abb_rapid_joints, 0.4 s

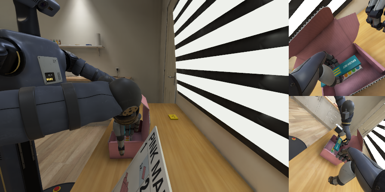R joints 55 61 -58 100 115 -71 -65, 463 -216 141, -1 16 -99, -6 99 16, 69, tips 15 5 124, 21 88 125, 4 88 125, -12 89 121, -28 91 109. L joints 59 20 -79 118 26 -102 85, 454 1 100, 0 0 -100, -100 -2 0, 33, tips 15 -20 124, 21 -69 126, 4 -69 125, -13 -72 121, -27 -64 109. Torso joints 656. Base. Camera 523 -605 376, 1 98 -22, 100 -1 2
T_ROB_R: MoveAbsJ [55.0,61.3,-58.2,100.5,115.3,-70.6,-65.4], vmax, fine, tool0;
T_ROB_R: g_MoveTo 68.7;
T_ROB_R: Set_thumb [15.3,4.7,124.2];
T_ROB_R: Set_index [21.3,88.4,124.9];
T_ROB_R: Set_middle [4.1,88.3,125.4];
T_ROB_R: Set_ring [-12.5,88.7,121.4];
T_ROB_R: Set_little [-28.0,90.6,108.8];
T_ROB_L: MoveAbsJ [59.2,20.3,-79.4,118.2,26.0,-101.6,85.2], vmax, fine, tool0;
T_ROB_L: g_MoveTo 33.3;
T_ROB_L: Set_thumb [15.1,-20.4,124.5];
T_ROB_L: Set_index [20.6,-68.5,125.6];
T_ROB_L: Set_middle [4.1,-68.9,125.3];
T_ROB_L: Set_ring [-12.6,-72.2,121.2];
T_ROB_L: Set_little [-27.0,-64.4,109.5];
Set_torso [656.3];
Set_base [0.0,0.0,0.0];

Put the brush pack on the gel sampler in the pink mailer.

T_ROB_R: MoveAbsJ [54.9,61.3,-58.3,100.4,115.2,-70.5,-65.4], vmax, fine, tool0;
T_ROB_R: g_MoveTo 69.1;
T_ROB_R: Set_thumb [15.2,5.2,125.0];
T_ROB_R: Set_middle [4.2,87.9,125.0];
T_ROB_R: Set_little [-28.0,90.6,109.0];
T_ROB_L: MoveAbsJ [57.7,19.5,-81.8,115.0,23.4,-99.6,87.2], vmax, fine, tool0;
T_ROB_L: g_MoveTo 17.8;
T_ROB_L: Set_thumb [15.4,-24.3,124.6];
T_ROB_L: Set_index [21.4,-65.9,124.7];
T_ROB_L: Set_middle [4.2,-68.1,125.0];
T_ROB_L: Set_ring [-12.5,-71.8,121.1];
T_ROB_L: Set_little [-27.0,-64.8,109.5];
Set_torso [657.2];
Set_base [0.2,0.0,0.0];
